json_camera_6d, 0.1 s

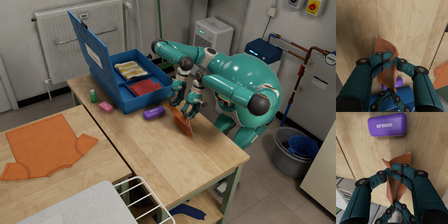R 24 -44 1592, -29 83 47, 78 -8 62, 0, tips 0 -8 143, 12 7 145, -12 7 144. L 97 24 1513, -28 84 47, -78 9 -62, 0, tips 0 6 142, 12 -6 144, -12 -7 144. Base. Camera 1925, 4 -76 -64
{"right": {"position": [0.024, -0.044, 1.592], "rotation": [-0.554, -0.547, 0.628, 0.781, -0.080, 0.619], "gripper": 0.000, "thumb": [0.000, -0.008, 0.143], "index": [0.012, 0.007, 0.145], "middle": [-0.012, 0.007, 0.144]}, "left": {"position": [0.097, 0.024, 1.513], "rotation": [0.561, 0.539, -0.628, -0.779, 0.087, -0.621], "gripper": 0.000, "thumb": [0.000, 0.006, 0.142], "index": [0.012, -0.006, 0.144], "middle": [-0.012, -0.007, 0.144]}, "base": [0.000, 0.000, 0.000]}

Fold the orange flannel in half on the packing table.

{"right": {"position": [0.012, -0.032, 1.591], "rotation": [-0.553, -0.547, 0.628, 0.781, -0.077, 0.620], "gripper": 0.000, "thumb": [0.000, 0.018, 0.126], "index": [0.012, -0.013, 0.134], "middle": [-0.012, -0.012, 0.134]}, "left": {"position": [0.086, 0.037, 1.511], "rotation": [0.562, 0.539, -0.627, -0.778, 0.086, -0.623], "gripper": 0.000, "thumb": [0.000, -0.017, 0.127], "index": [0.012, 0.012, 0.134], "middle": [-0.012, 0.012, 0.134]}, "base": [0.000, 0.000, 0.000]}
